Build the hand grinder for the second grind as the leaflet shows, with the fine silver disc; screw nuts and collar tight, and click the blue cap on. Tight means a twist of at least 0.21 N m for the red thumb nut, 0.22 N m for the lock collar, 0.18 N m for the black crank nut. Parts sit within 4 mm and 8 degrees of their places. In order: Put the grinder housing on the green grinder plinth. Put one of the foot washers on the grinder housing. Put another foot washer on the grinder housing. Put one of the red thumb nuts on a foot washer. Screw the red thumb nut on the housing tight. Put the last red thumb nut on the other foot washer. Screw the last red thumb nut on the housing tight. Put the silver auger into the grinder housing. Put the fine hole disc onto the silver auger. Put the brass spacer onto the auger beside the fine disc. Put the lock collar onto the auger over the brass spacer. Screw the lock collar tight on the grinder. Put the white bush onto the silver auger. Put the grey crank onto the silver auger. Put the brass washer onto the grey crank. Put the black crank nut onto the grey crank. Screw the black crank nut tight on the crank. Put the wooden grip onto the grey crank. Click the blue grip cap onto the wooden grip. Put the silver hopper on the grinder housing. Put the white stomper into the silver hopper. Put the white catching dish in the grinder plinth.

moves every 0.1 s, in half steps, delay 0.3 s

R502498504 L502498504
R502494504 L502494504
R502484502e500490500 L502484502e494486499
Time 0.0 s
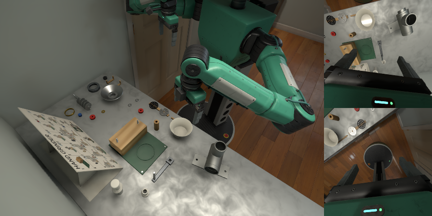C551 R509628463500600500450500587110e463613532 L526634353500600500550500413110e609618339

R502472502e500476500 L502470502e494470499
R502460504e500464502 L502458504e494460499
R502450504e500456500 L502448504e492456501
R500446504e500454500 L502446504e492454501
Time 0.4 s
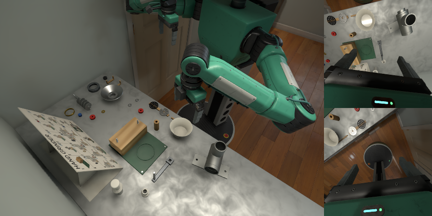C551 R509624463500600500450500587110e463610532 L526630352500600500550500413110e609615339

R500448502e500456500 L500448504e494454501
R502458502e500464500 L500458504e494462501
R502468504e500472500 L500466502e494470501
R502472504e498476502 L502470502e496472500
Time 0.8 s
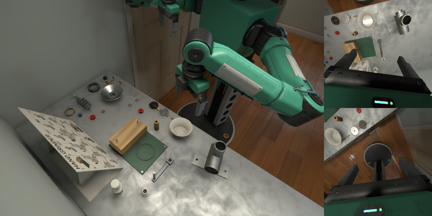C551 R509615463500600500450500587110e463602532 L526621353500600500550500413110e609607339

R502464504e500466500 L502462502e496464500
R502458502e500462500 L502456504e494458499
R502456504e500462500 L502454504e494460501
R502460504e500466500 L502460504e494464501
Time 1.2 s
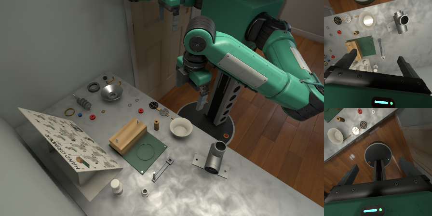C551 R509606463500600500450500587110e463592532 L526612352500600500550500413110e609598339

R500464504e500470500 L502464504e496468500
R500464502e500468500 L502464504e496464500
R502466502e500468502 L500464502e496466500
R502472504e500474502 L502472502e496472500
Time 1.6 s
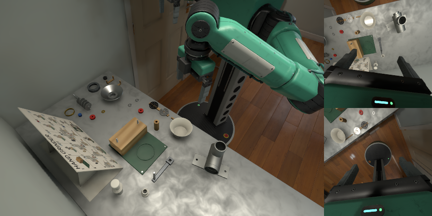C551 R509598463500600500450500587110e463584532 L526604353500600500550500413110e609589339

Re498486504 L502484504e498480500
R502496504
hold
hold
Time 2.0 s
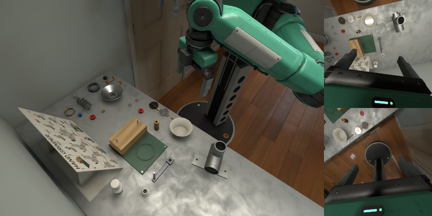C551 R509593463500600500450500587110e463578532 L526599352500600500550500413110e609583339

hold
hold
B504501506
B514504518
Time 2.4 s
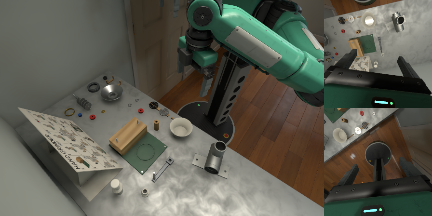C551 R509593463500600500450500587110e463578532 L526599352500600500550500413110e609583339

B525508532
B534512545
B541514555
B545516561
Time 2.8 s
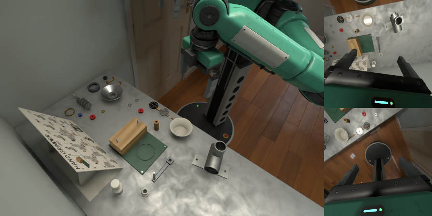C551 R508592455500600500446500584110e458578521 L530598346500600499555499416110e613583335

B546517563
B544516560
B540514555
B533511545
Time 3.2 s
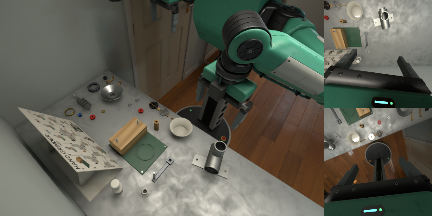C551 R504593421500600501432500573110e444578479 L545599317501600500568500427110e630583323

B524508532
B512504516
hold
hold
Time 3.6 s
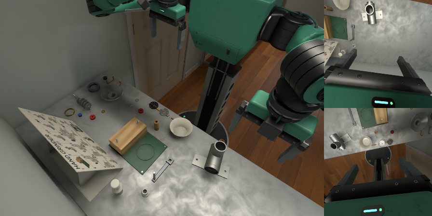C551 R507593395500600501422499563110e439578445 L562599298500600501578500437110e645583316

hold
hold
hold
hold
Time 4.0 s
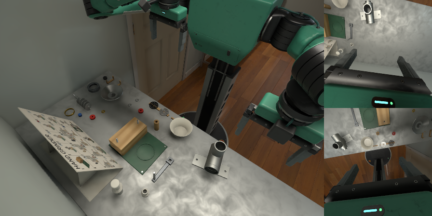C551 R507592396500600500422500563110e439578443 L563598299500600500578500438110e645583315

hold
hold
hold
L498502504
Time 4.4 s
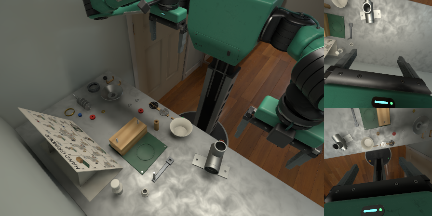C551 R507593394500600501422500563110e439578443 L563599297500600500578500438110e645583315

L482526498e494492499
L470554499500496500487e492484499
L468578515500470500500e498492500
L476596536500442500487e506508501
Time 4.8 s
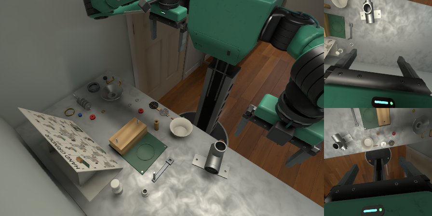C551 R507593395500600500422500563110e439578443 L561601298500600500578500437110e645582315

L489604553498426500500
L500600562498422502493
L507594569500422502500
L513590572500420500494
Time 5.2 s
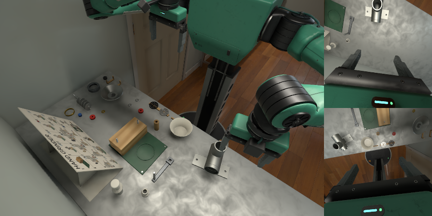C551 R507593395500600500422500563110e439578443 L556621303501600500595499469089e646584315

L517584574500422500500
L523580575500422502500
L527578575500422502500
L529576577500422500500e517530508
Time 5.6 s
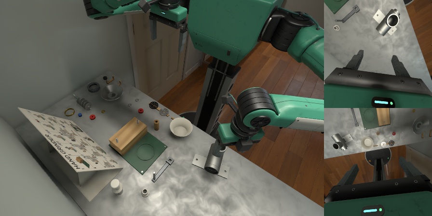C551 R507593395500600500422500563110e439578443 L558641318501600500596499527076e651591317

L531572571502422500500e517524508
L528566561500426500500
L518556540500444500500
L508542521500466502500
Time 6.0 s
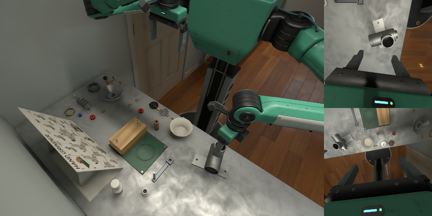C551 R507593395500600500422500563110e439578443 L564658334500600500565500576076e656598319

L503522508500484500500
L502506504
L500498502500500500500
hold
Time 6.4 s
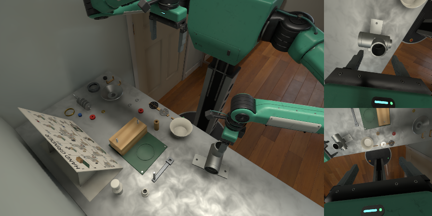C551 R507593395500600500422500563110e439578443 L567668339500600500541500591076e657602320

hold
hold
L502496504
hold
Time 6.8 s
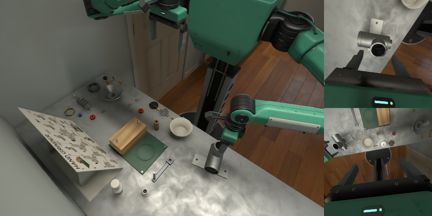C551 R507593395500600500422500563110e439578443 L567668339500600500540500591076e657602320

L500496504
hold
hold
hold
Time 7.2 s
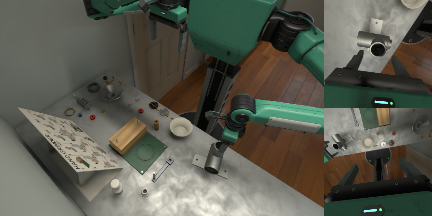C551 R507593395500600500422500563110e439578443 L567668339500600500540500591076e657602320

L498522504
L495544506
L495554506
L496552504
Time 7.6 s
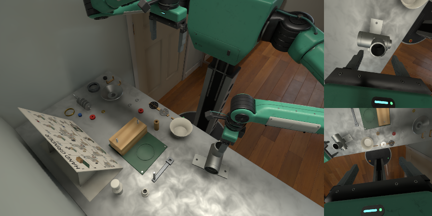C551 R507593395500600500422500563110e439578443 L567669339500600500540500591076e657603320

L498544504
L500534502
L502518502
hold
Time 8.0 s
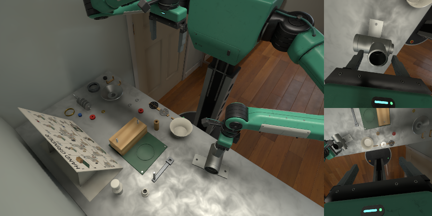C551 R507593395500600500422500563110e439578443 L566681339500600500541500591076e655608320

hold
L500498502500500500460
L500498502500500500460
L500498502500500500460
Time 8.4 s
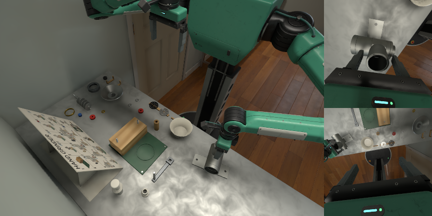C551 R507593395500600500422500563110e439578443 L566683339500600500540500591076e655609320

L500498504500500500460
L500498504500500500490
L500498504500500500490
L500498504500500500490
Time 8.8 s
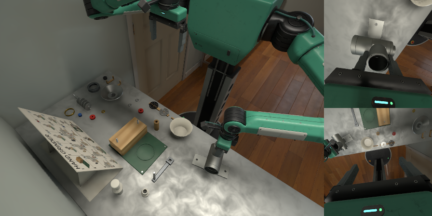C551 R507593395500600500422500563110e439578443 L566683339500600500540500591050e655609320

hold
hold
hold
hold
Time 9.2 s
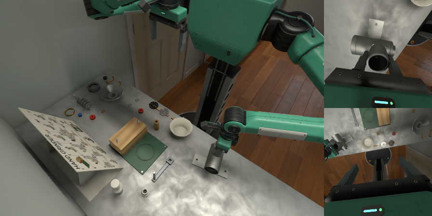C551 R507593395500600500422500563110e439578443 L566683339500600500540500591050e655609320

L500470504
L496442504500498500500
L482418504498488502500e487466489
L467404509496476504500e471472487
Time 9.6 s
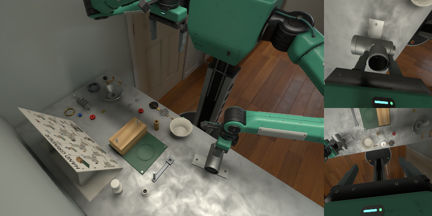C551 R507593395500600501422500563110e439578443 L566682340501600501540499591050e655609320

L436412522496466504500e433488481
L406430533496460504500e400496476
L390446537498462504500e379500480
L388450535498466502500e375500488
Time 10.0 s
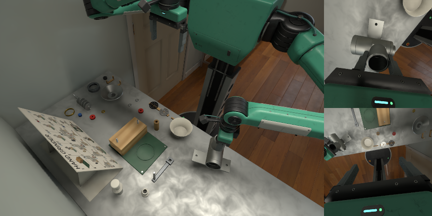C551 R507593395500600500422500563110e439578443 L560667341501600501525499597050e648604317

L390452535498470502500e376500496
L390452535498470504500e377494504
L388454537498470504500e378490510
L386456537498472502500e373488520
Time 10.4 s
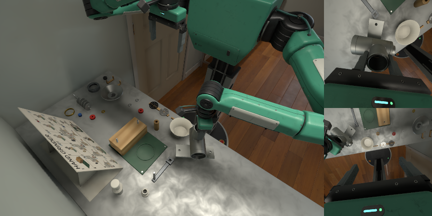C551 R507593394500600501422500563110e439578443 L536659348501600501498499600050e622605314

L388460539498472502500e379486526
L390464539498472502500e386488533
L392466536498472502500e394486538
L392466536498470500500e393482546
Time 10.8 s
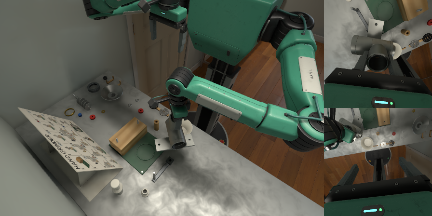C551 R507593395500600501422500563110e439578443 L511652355500600501476499597050e596604318

L394468536498470502500e396482552
L394470538498468502500e398482560
L392474538498466502500e401484569
L392480538498464500500e402484579
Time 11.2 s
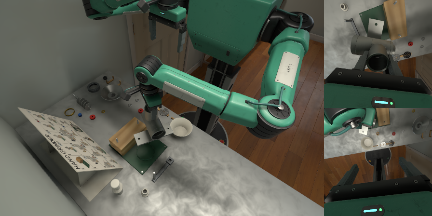C551 R507593395500600501422500563110e439578443 L490648362500600500457500590050e578602325

L404494533498460500500e414486578
L425506525498458502500e433496568
L461520510498472502500e462508542
L494526501498486500500e486514519
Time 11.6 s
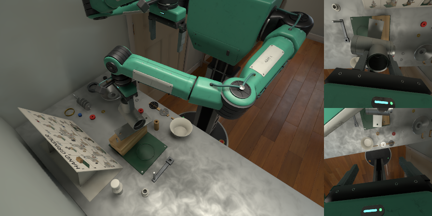C551 R506593395500600500422500563110e439578443 L463647371500600501432500573050e553599343

L509516495e495508508
Le495500506
hold
hold
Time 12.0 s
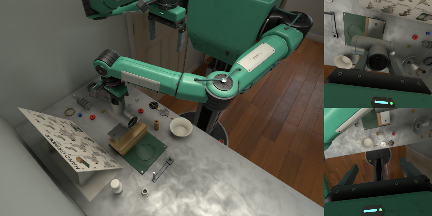C551 R507593395500600500422500563110e439578442 L458653372499600500422499562050e549602348

hold
hold
L510488497
L512486497
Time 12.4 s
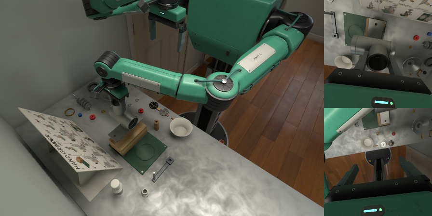C551 R506593395500600500422500563110e439578443 L458653372499600500422500563050e549602348

L510486499498500498500
hold
hold
L502496502500500498500
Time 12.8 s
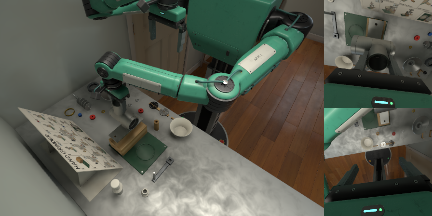C551 R507593395500600500422500563110e439578443 L459653371500600500422500562050e549602348

L504504500502500498500
L506502501
hold
hold
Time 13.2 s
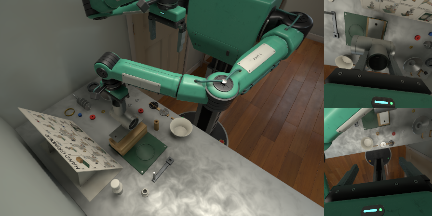C551 R506593395500600500422500563110e439578443 L458655372501600501422500563050e549603348

hold
L504486502
hold
L504490500
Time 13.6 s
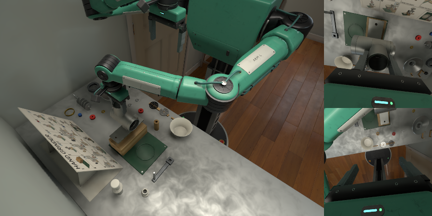C551 R506593395500600500422500563110e439578443 L458656371500600501422500563050e549603348

L506496501498500498500
L508502501
L506504501
L504498500498500500500
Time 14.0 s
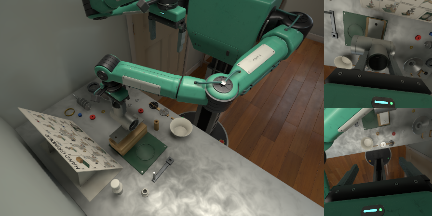C551 R506593395500600500422500563110e439578443 L458657371501600501422500563050e549604348

hold
L506486503
hold
hold
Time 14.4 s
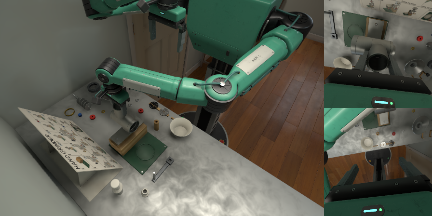C551 R506593395500600500422500563110e439578443 L458659371501600500422501563050e549605349

L506498501
L506508501
L506512501
L504518500500500500520
